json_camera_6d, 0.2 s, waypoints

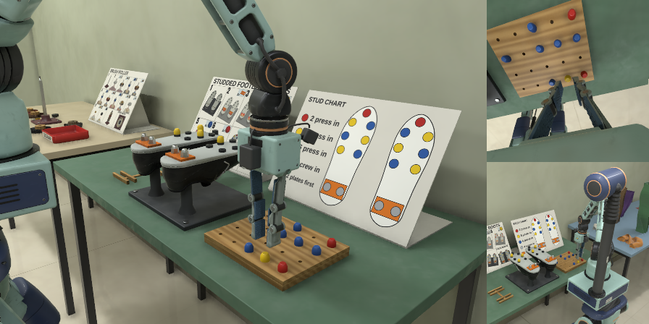R 40 123 736, -1 95 30, 65 24 -73, 27. Base. Camera 404, 0 -95 -30
{"arm": {"position": [0.040, 0.123, 0.736], "rotation": [0.763, -0.189, 0.618, 0.646, 0.236, -0.726], "gripper": 0.027}, "base": [0.000, 0.000, 0.000]}

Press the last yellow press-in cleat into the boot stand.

{"arm": {"position": [0.040, 0.130, 0.738], "rotation": [0.765, -0.191, 0.615, 0.644, 0.236, -0.728], "gripper": 0.028}, "base": [0.000, 0.001, 0.000]}
